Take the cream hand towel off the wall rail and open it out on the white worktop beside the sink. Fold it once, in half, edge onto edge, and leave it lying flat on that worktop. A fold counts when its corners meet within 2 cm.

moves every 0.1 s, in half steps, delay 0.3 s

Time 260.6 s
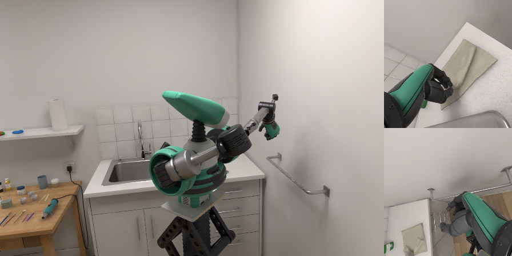C514 R590597588471554579579560488021t515522624i515572625m506544574r490540566l478539560e534573485 L480678707518591536407528475001t516458622i521445624m504441625r487442622l472441609e488653615

hold
hold
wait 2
L512498511497494506500
L525498526495488512500
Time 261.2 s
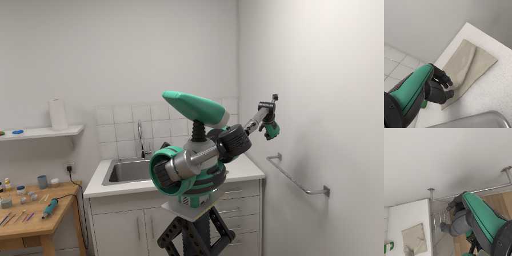C514 R590597588471554579579560488021t515522624i515572625m506544574r490540566l478539560e534573485 L480677707518591536407528476010t515465624i521441626m504440625r487440622l472438609e488653616

L539498541492482517500e525514514
L548498552490476523500e539520528
L553498557490474526500e541516535
L552498556490474526500e525502531
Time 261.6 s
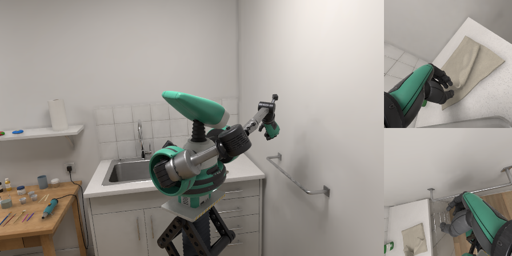C514 R589597588471554579579560488021t515522624i515572625m506544574r490540566l478539560e534573485 L483677711511593535407522469010t515466624i521441626m504440625r487440622l472438609e488653616

L552498556488474525500
L549498556488474525500
L548500555491474524500
L545506549491478522500
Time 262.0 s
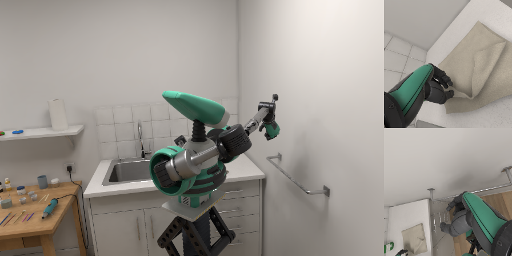C514 R590597588471554579579560488021t515522624i515572625m506544574r490540566l478539560e534573485 L493678722489596526413503451010t515466624i521441626m504440625r487440622l472438609e495656622

L531522534494484516500
L515536519498492509500
L497544506
L484540499
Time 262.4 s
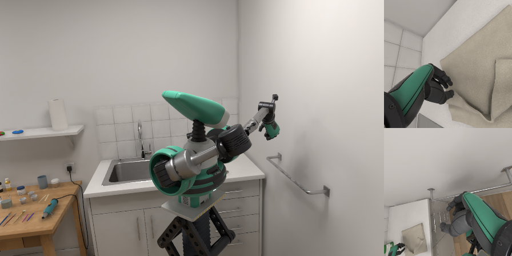C514 R590597588471554579579560488021t515522624i515572625m506544574r490540566l478539560e534573485 L502679732470594515423486438010t515466624i521441626m504440625r487440622l472438609e500652631

L470526497500500500500
L457510499
L450502501
L449500499
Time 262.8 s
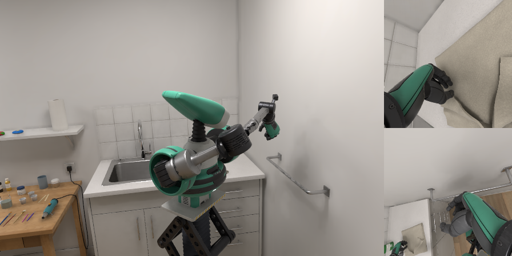C514 R590597588471554579579560488021t515522624i515572625m506544574r490540566l478539560e534573485 L501687734468594513425483436010t515466624i521441626m504440625r487440622l472438609e502652632

L449500499
L450500498
L449500499
L449500499
